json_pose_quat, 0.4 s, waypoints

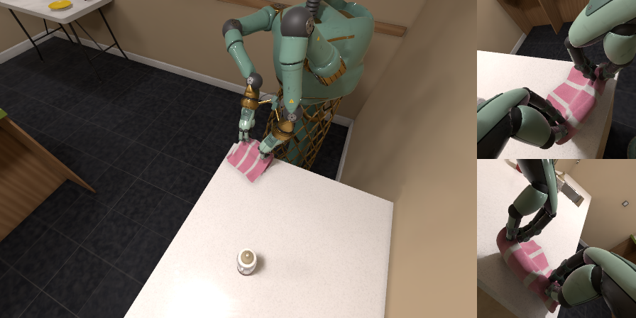R 328 183 85, -9 7 -99, 74 67 -2, 0, tips 13 36 103, 18 47 105, 3 48 104. L 283 266 84, -28 -21 -94, -91 -27 33, 0, tips 13 -37 102, 18 -48 105, 4 -47 103. Camera 539 676 714, -19 -54 -82, -94 33 0
{"right": {"position": [0.328, 0.183, 0.085], "rotation": [0.053, -0.404, -0.913, -0.014], "gripper": 0.000, "thumb": [0.013, 0.036, 0.103], "index": [0.018, 0.047, 0.105], "middle": [0.003, 0.048, 0.104]}, "left": {"position": [0.283, 0.266, 0.084], "rotation": [0.169, 0.794, -0.581, -0.052], "gripper": 0.000, "thumb": [0.013, -0.037, 0.102], "index": [0.018, -0.048, 0.105], "middle": [0.004, -0.047, 0.103]}}

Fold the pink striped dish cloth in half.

{"right": {"position": [0.321, 0.175, 0.085], "rotation": [0.064, -0.409, -0.910, -0.003], "thumb": [0.015, 0.051, 0.096], "index": [0.017, 0.035, 0.100], "middle": [0.004, 0.044, 0.102]}, "left": {"position": [0.277, 0.259, 0.084], "rotation": [0.194, 0.791, -0.577, -0.067], "thumb": [0.015, -0.050, 0.097], "index": [0.017, -0.037, 0.100], "middle": [0.004, -0.045, 0.102]}}
